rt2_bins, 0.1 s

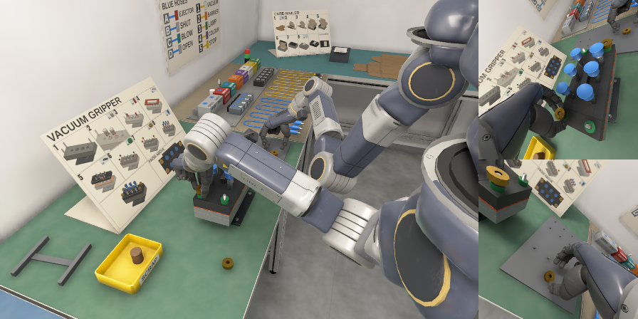R 430 -461 854, 0 0 -100, 99 11 0, 37, tips 15 21 124, 24 73 125, 6 72 125, -10 41 66, -21 39 59. L 500 -76 934, 1 0 -100, -77 64 0, 21, tips 15 -28 124, 24 -65 126, 6 -64 125, -10 -42 56, -22 -42 51. Base. Camera 194 401 1411, 32 -75 -57, -92 -40 0

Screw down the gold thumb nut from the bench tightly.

0 128 128 128 128 128 128 158 128 128 128 128 128 128 128 128 128 128 128 128 128 128 128 128 128 128 128 128 128 184 128 130 128 128 127 128 128 127 128 128 128 128 128 128 128 128 128 128
